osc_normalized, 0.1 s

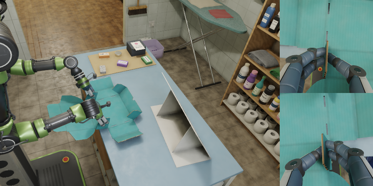R 407 -116 63, 36 1 -93, 0 -100 -1, 0, tips 0 -8 145, 12 5 146, -12 7 146. L 407 103 63, 36 -1 -93, -1 -100 1, 0, tips 0 6 144, 12 -8 145, -12 -8 147. Base. Camera 204 -879 1025, 34 64 -69, 91 -42 6

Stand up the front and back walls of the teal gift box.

[0.060, 0.000, -0.012, 0.000, 0.214, -0.001, 1.00, 0.000, 0.000, 0.000, 0.000, 0.000, 0.000, 0.000, -0.008, -0.001, 0.054, 0.001, -0.011, 0.009, 0.206, -0.002, 1.00, 0.000, 0.000, 0.000, 0.000, 0.000, 0.000, 0.000, 0.000, 0.000, 0.000, 0.000, 0.000]
